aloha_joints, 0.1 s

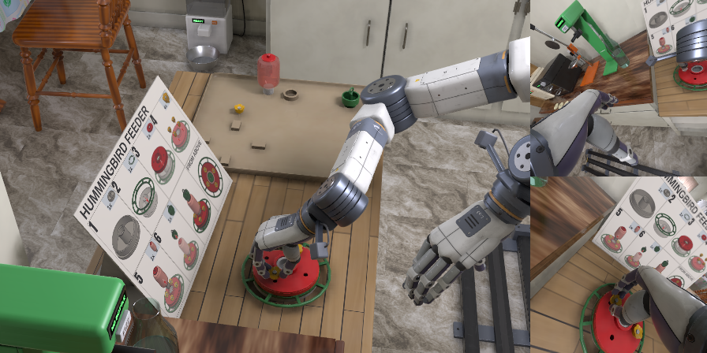R joints 54 36 -64 94 24 -90 82, 623 -222 61, 2 -2 -100, 84 -54 2, 15, tips 15 31 124, 23 61 125, 6 62 125, -10 43 56, -22 42 51. L joints 105 31 -91 126 -113 91 -85, 457 47 272, 0 0 -100, -100 0 0, 96, tips 15 12 123, 21 -106 124, 4 -106 125, -13 -107 122, -28 -104 102. Torso joints 737. Base. Camera 958 630 1099, -26 -70 -66, -94 35 0
[1.830, 0.539, -1.586, 2.207, -1.965, 1.596, -1.476, 1.00, 0.015, 0.012, 0.123, 0.021, -0.106, 0.124, 0.004, -0.106, 0.125, -0.013, -0.107, 0.122, -0.028, -0.104, 0.102, 0.945, 0.625, -1.116, 1.643, 0.414, -1.570, 1.426, 0.16, 0.015, 0.031, 0.124, 0.023, 0.061, 0.125, 0.006, 0.062, 0.125, -0.010, 0.043, 0.056, -0.022, 0.042, 0.051, 0.737, 0.000, 0.000, 0.000]

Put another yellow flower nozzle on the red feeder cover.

[1.830, 0.539, -1.586, 2.207, -1.965, 1.596, -1.476, 1.00, 0.015, 0.012, 0.123, 0.021, -0.106, 0.124, 0.004, -0.106, 0.125, -0.013, -0.107, 0.122, -0.028, -0.104, 0.102, 0.936, 0.621, -1.119, 1.636, 0.405, -1.560, 1.431, 0.01, 0.018, 0.059, 0.113, 0.021, 0.047, 0.120, 0.005, 0.048, 0.118, -0.010, 0.043, 0.056, -0.021, 0.042, 0.051, 0.737, 0.000, 0.000, 0.000]
